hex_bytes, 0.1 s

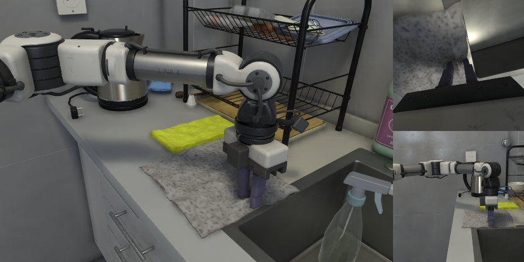R 101 364 465, 1 100 -2, 54 -2 -84, 25. Camera 379, 1 45 89, 100 -1 0

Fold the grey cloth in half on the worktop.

8007E27FF7FB807800D49
